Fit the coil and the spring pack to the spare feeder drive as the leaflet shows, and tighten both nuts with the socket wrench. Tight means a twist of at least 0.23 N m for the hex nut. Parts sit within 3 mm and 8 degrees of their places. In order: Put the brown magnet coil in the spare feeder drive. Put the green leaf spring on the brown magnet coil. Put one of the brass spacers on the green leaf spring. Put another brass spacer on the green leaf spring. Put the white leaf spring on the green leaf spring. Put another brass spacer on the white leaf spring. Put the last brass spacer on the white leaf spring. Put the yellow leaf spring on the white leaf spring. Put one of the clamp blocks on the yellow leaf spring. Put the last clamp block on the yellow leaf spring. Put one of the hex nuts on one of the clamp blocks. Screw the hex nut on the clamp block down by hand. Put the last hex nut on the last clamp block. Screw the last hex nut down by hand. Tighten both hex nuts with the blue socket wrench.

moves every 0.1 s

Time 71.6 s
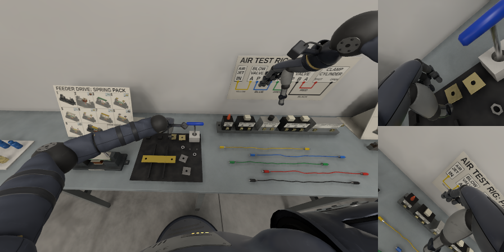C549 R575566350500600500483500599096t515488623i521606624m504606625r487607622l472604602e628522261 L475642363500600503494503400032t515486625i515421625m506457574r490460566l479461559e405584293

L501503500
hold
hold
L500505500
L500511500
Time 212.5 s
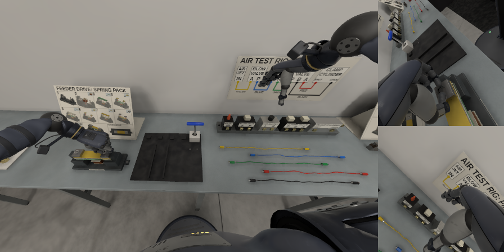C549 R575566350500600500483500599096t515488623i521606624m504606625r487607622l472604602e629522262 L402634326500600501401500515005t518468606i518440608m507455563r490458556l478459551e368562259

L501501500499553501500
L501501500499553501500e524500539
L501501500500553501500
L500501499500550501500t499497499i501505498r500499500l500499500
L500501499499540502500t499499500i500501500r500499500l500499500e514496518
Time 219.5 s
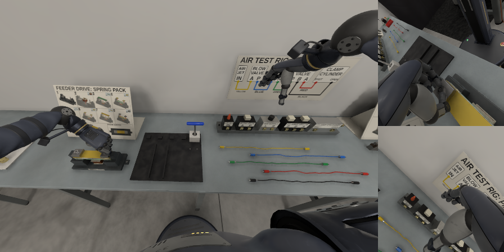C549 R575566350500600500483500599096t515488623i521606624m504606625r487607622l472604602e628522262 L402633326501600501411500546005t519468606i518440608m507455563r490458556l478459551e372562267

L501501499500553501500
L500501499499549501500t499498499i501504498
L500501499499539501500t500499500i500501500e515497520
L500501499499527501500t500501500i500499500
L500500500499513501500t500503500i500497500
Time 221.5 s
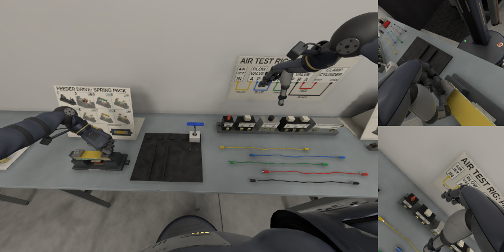C549 R575567350500600500483500599096t515488623i521606624m504606625r487607622l472604602e629522262 L402634326499600500405500531012t517473606i517434608m507456574r490460566l479461559e370562264

L499499500501446499500
L499499499500446500500
L499499499501449500500e487489459
L500499500501456499500
L501500500501462499500
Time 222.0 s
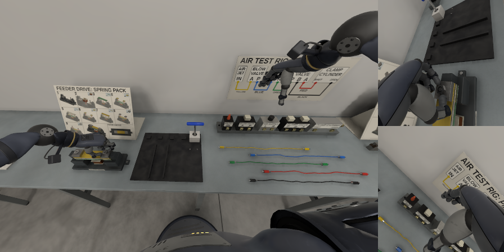C549 R575566350500600500483500599096t515488623i521606624m504606625r487607622l472604602e629522262 L401634326499600499415499447012t517473606i517434608m507456574r490460566l479461559e362558243

L501500499501466500500
L500499500501469500500e497491487
L500500499500471500500
L501500499500472500500
L501500499500471500500e500506494
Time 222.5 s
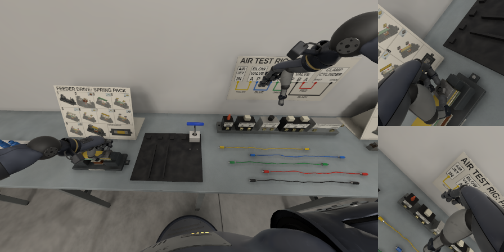C549 R575567350500600500483500599096t515488623i521606624m504606625r487607622l472604602e629522262 L401634326500600499464499407012t517473606i517434608m507456574r490460566l479461559e361555237

L500499500500469500500
L499500500500467500500
L500499501501465500500
L500500500501459500500
L500500500500453500500
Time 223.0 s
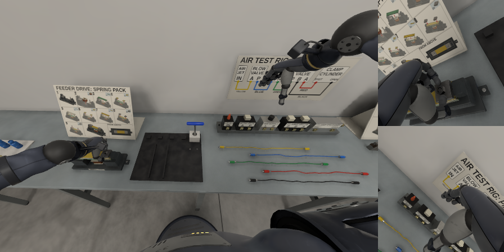C549 R575566350500600500483500599096t515488623i521606624m504606625r487607622l472604602e629522262 L401634325500600500527500404012t517473606i517434608m507456574r490460566l479461559e362558240

L500500500500450500500e510509539
L501500500499448500500
L501501500499446500500
L501501499499447500500t500496500i500505500e520511545
L501500499499457501500t500495500i501505500
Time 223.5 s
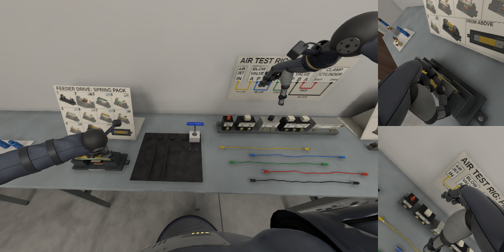C549 R575567350500600500483500599096t515488623i521606624m504606625r487607622l472604602e629522262 L401634325501600501591500458012t517473606i517434608m507456574r490460566l479461559e369565261

L500500500499469501500i501505500
L500501499498483500500i501505500m499500501
Lt500501500i500501500
Lt500501499i500502498m499500500
Lt500498498i500504497m500500497r500499498l500499498
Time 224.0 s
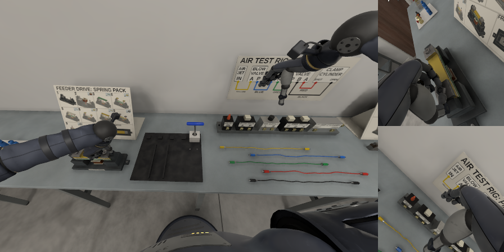C549 R575566350500600500483500599096t515488623i521606624m504606625r487607622l472604602e629522262 L401634325500600500600500495006t517470606i518439608m506456574r490460566l479461559e373567267

Lt501496498i501506497r500500497l501500497
Lm501500497
L501499500t500495498i501507497m500500497r500500497l501499498
Lt500495498m500500497r500500497l501499498
L501500501i501507497m500500497l500500498
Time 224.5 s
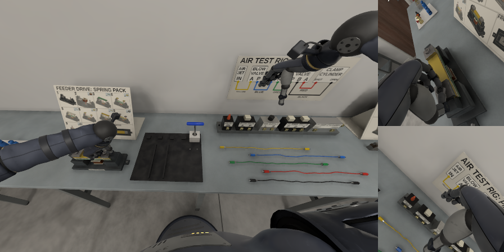C549 R575566350500600500483500599096t515488623i521606624m504606625r487607622l472604602e629522262 L401634325500600500600500495004t518468606i518440608m506456569r490460561l479460555e373567267

Lm500500497r500500497l500500498
L501500500
Lm500500497r500499497l500499498
L501500500500506500500
L501500500500516500500
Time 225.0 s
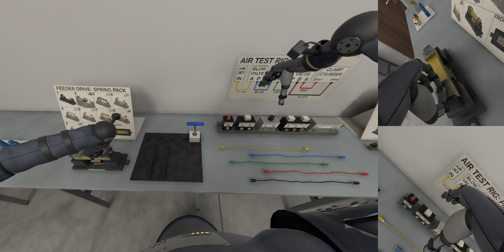C549 R575566350500600500483500599096t515488623i521606624m504606625r487607622l472604602e629522262 L401634325500600500600500492004t518467606i518439608m506456565r490459558l478459552e373566267

L500500501501529500500t500496498m500499498r500499498l500499498
L500500501501542500500e482487468
L500500501500550500500
L500500501500553500500r500498499
L500500501500553500500
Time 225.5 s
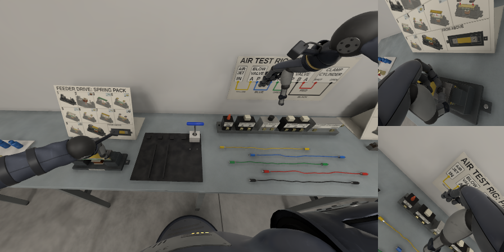C549 R575566350500600500483500599096t515488623i521606624m504606625r487607622l472604602e629522262 L401634326500600500559500419005t517467606i518439608m506455563r490458556l478458551e364561250

L501500501500553500500
L501500501501548500500e494488472
L501500501501540499500
L501500501500535500500
L501500501500533500500
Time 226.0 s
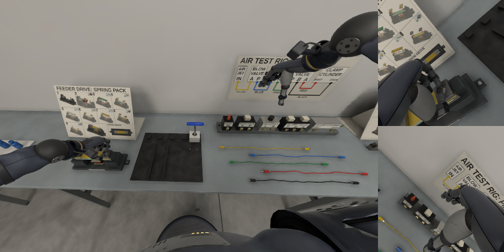C549 R575567350500600500483500599096t515488623i521606624m504606625r487607622l472604602e629522262 L401634326500600499490499400005t517467606i518440608m506455563r490457555l478458551e361557237

L501500501501531500500
L501500501501529500500
L501500501500528500500
L501500501500530500500
L501500501500533501500e503509513
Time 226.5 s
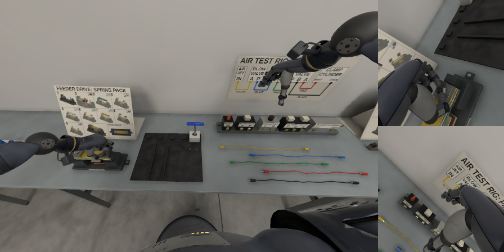C549 R575567350500600500483500599096t515488623i521606624m504606625r487607622l472604602e629522262 L401634326500600500439500420005t518468606i518440608m506455563r490457555l478458551e361556239

L501500501500535500500
L501501501500540500500e506515524
L501501500500547500500
L502501500500552500500
L502501500499553500500
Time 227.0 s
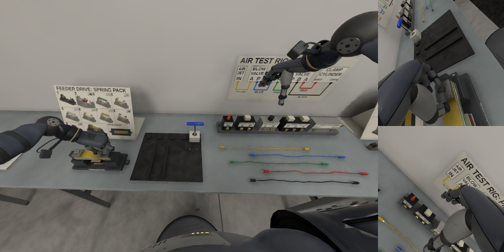C549 R575566350500600500483500599096t515488623i521606624m504606625r487607622l472604602e629522262 L402634326500600501400500496005t519468606i518440608m506455563r490457555l478458551e365563252

L502501500499553500500e520504545
L501501500499554501500
L501501499499554501500e524498543
L501501499499553501500
L501500499499546501500t499498499i500503499
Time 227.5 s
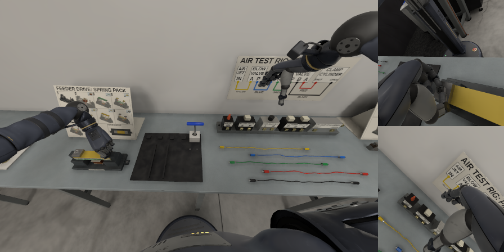C549 R575566350500600500483500599096t515488623i521606624m504606625r487607622l472604602e629522262 L402634326501600501440500580005t519468606i518440608m506455563r490457555l478458551e376563274

L500500499499536501500t500501500i500500501e514496519
L500500500500523501500t500502500i500498500
L500500500500510502500t500504501i500497500
Lt500505501i500496499
Lt499504500i499495500m500501503r500502502l500501502
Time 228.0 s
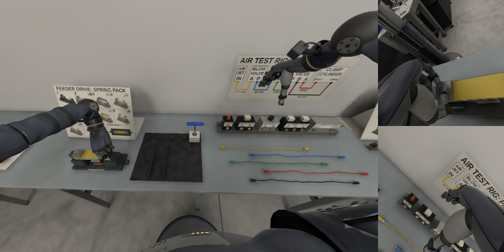C549 R575566350500600500483500599096t515488623i521606624m504606625r487607622l472604602e628522262 L402634326500600500464500593012t519473607i518436608m506455563r490457556l478458551e380562279

Lt499501499m500501507r500501504l500501503
Lm500502507r500502507l501502506
Li500499500m500500506r500501506l500500504
L499500499m500500505r500501503l500500502
Lr500500502l500500502
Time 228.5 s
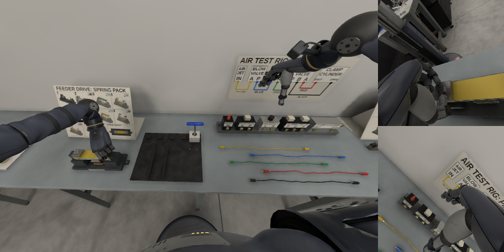C549 R575566350500600500483500599096t515488623i521606624m504606625r487607622l472604602e628522262 L402634326500600500464500593013t518473606i517433608m506457573r490459563l478460556e380562279

Lt499500500r500500502
hold
Lr500500502l500500502
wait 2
L500500500500497500500l501501501
L500500500500487500500
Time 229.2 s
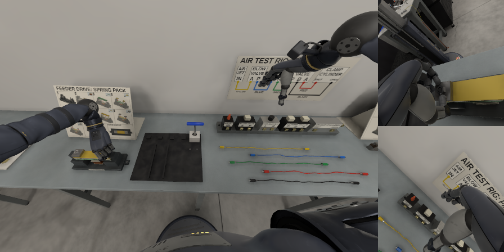C549 R575566350500600500483500599096t515488623i521606624m504606625r487607622l472604602e628522262 L402634326500600500460500592013t517473606i517433608m506457574r490459566l478461559e380562278

L500500500500475500500
L500500500500462499500
L499500500500452499500e481500473
L498500500500447500500
L499500500500446500500
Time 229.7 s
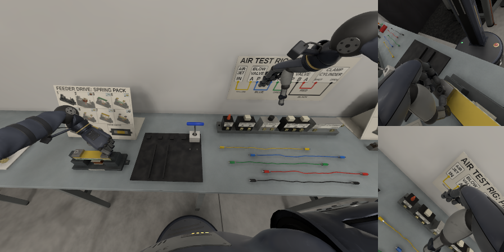C549 R575566350500600500483500599096t515488623i521606624m504606625r487607622l472604602e629522262 L402634326499600499407499536013t517473606i517433608m506457574r490459566l479461560e372563267

L499500500501446499500e478495455
L499500500501446499500
L499500500501446500500
L499500500501448500500
L500500499501456499500
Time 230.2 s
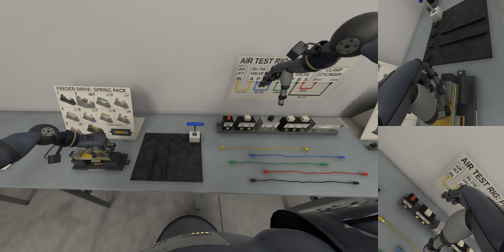C549 R575567350500600500483500599096t515488623i521606624m504606625r487607622l472604602e629522262 L401635326499600499418499443013t517473606i517433608m506457574r490459566l479461560e363560245

L500500499501464499500
L500500500500467500500e496491483
L500499500500469500500
L501499499500470500500
L500500499500471500500
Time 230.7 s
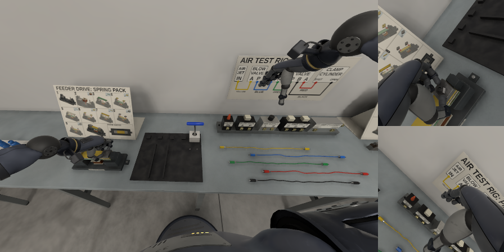C549 R575566350500600500483500599096t515488623i521606624m504606625r487607622l472604602e628522262 L401634325500600499463499407013t517473606i517433608m506457574r490459566l479461560e361557236

L500500500501470500500
L500500500500468500500
L500500500500465500500
L499500500500462500500
L500500500500456500500
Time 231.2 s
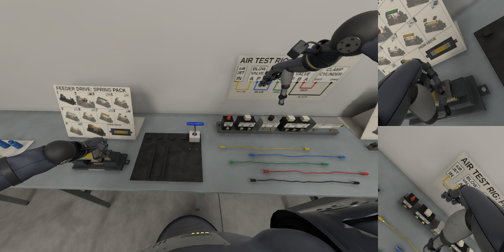C549 R575566350500600500483500599096t515488623i521606624m504606625r487607622l472604602e629522262 L401634325500600499527499404013t517473606i517433608m506457574r490459566l479461560e361559238

L500500500500449500500
L500500500500446501500e512511544
L501500500499446501500
L501500500499446500500
L501501499499449500500t501495500i501505500
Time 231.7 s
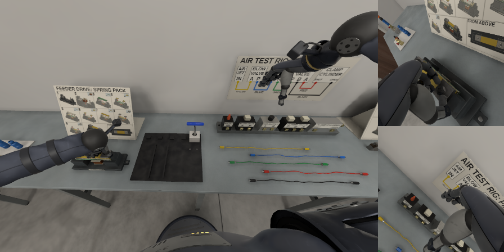C549 R575567350500600500483500599096t515488623i521606624m504606625r487607622l472604602e628522262 L401634325501600501591500460013t517473606i517433608m506457574r490459566l479461560e368567258

L501501499499458501500e518510532
L501500499498470501500t500496500i500505500
L500500499498484500500t500498500i500505500
Lt499503500i500505500
Lt500502500i500501499
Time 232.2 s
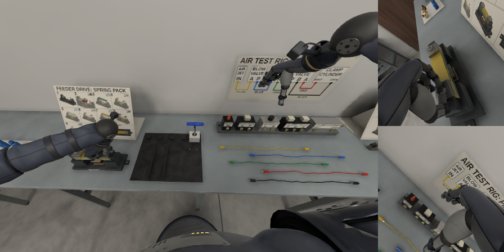C549 R575567350500600500483500599096t515488623i521606624m504606625r487607622l472604602e629522262 L401634325500600500600500505006t517470606i518440609m506457574r490459566l479461560e374570268

Lt500499499i500502498m500500499r500500499l500500499
L501500500500503500500t501496498i501504497m500500497r500500497l500500497
L501500500500512500500t501495497i501505497l501500497
L500500500500524500500t500495498i501507497m500500497r500500497
L500500500501538500500m500500497r500500497l501499497
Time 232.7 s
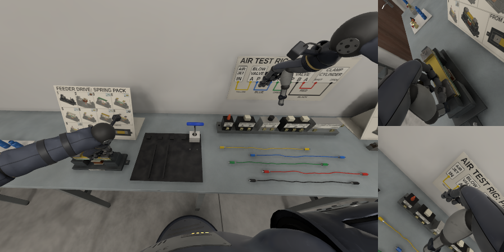C549 R575567350500600500483500599096t515488623i521606624m504606625r487607622l472604602e629522262 L401634325500600500598500480004t518468606i518440607m506457570r490459562l479461557e372569265

L499500501501548500500m500500497
L500500501500553500500m500500497r500500497e480484458
L500500501500554500500m500500497r499500497l500500498
L500500501500553500500
L500500500500551500500m500500497r500499497l500500498
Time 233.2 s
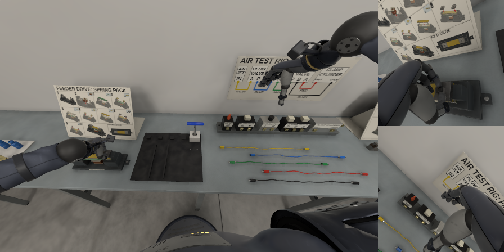C549 R575566350500600500483500599096t515488623i521606624m504606625r487607622l472604602e629522262 L401634326500600499539499408004t518468606i518440608m506457566r490460558l479460553e363562244

L501500500501545500500e494487473
L501500500501539499500
L501500500500536499500m500499498r499499499l500499499
L501500500500532500500
L501500500500530500500
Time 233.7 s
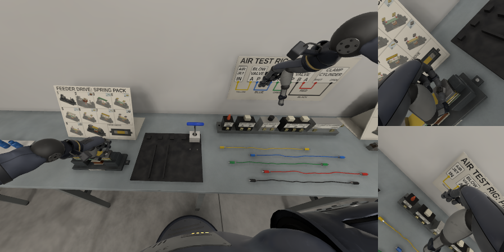C549 R575567350500600500483500599096t515488623i521606624m504606625r487607622l472604602e629522262 L401635326500600500471500404005t517467606i518439608m506456563r490458556l478459551e361558235

L500500500500529500500
L500500500500529500500
L500500500500530501500
L500500500501531500500
L501500500501533500500
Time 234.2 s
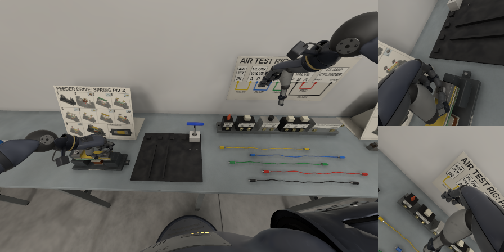C549 R575567350500600500483500599096t515488623i521606624m504606625r487607622l472604602e629522262 L401635326500600500425500434005t518467606i518440608m506456563r490458556l478459551e362558240

L501501500500541500500
L501501500500549500500
L501501500500553500500
L501501500500554500500
L501501499500554500500e520504545
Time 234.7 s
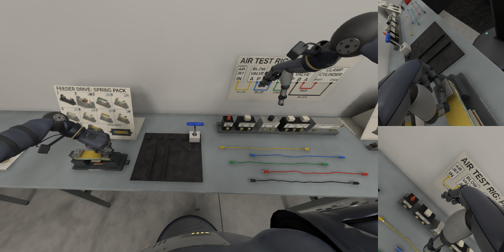C549 R575567350500600500483500599096t515488623i521606624m504606625r487607622l472604602e629522262 L402634326501600500402501519005t518468606i518440608m506456563r490458556l478459551e368564258

L501501499500554501500
L501501499500554502500
L501501499500552501500t500497499i501506498m500499500r500499499l500499500e522498534
L500501499500542501500t499499499i500502499m500499500r500499500
L500501499500531501500t499501500i500499500m500501500r500501500l500501500
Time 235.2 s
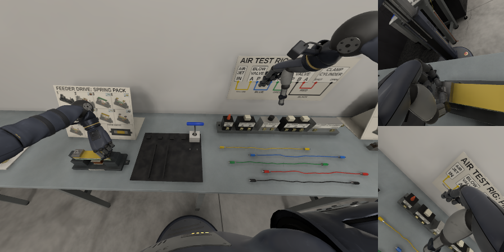C549 R575566350500600500483500599096t515488623i521606624m504606625r487607622l472604602e628522261 L402634326501600500448500585006t519468607i518440608m506455563r490457556l478458551e378563276

L499501499500517501500t499502500i500498500m500501500r500501500l500501500
L499501499500506501500t499504501i500497500
Lt499504500i500496500
L500500500500500501500t499504500i499496500
Lt499501499i499498500
